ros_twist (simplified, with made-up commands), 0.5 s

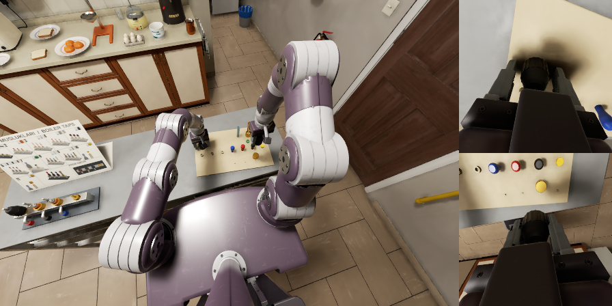R 371 -259 1047, 0 0 -100, 0 -100 0, 41. L 533 1 848, 0 0 -100, 0 -100 0, 62. Base. Camera 5 -19 1714, 45 -12 -89, -27 -96 0

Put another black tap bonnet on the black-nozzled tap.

right_twist: {linear: {x: 0.000, y: 0.000, z: 0.000}, angular: {x: 0.00, y: 0.00, z: 0.00}}
right_gripper: {position: 0.038}
left_twist: {linear: {x: 0.001, y: 0.001, z: 0.000}, angular: {x: 0.00, y: 0.00, z: 0.00}}
left_gripper: {position: 0.051}
cmd_vel: {linear: {x: 0.000, y: 0.000}, angular: {z: 0.000}}
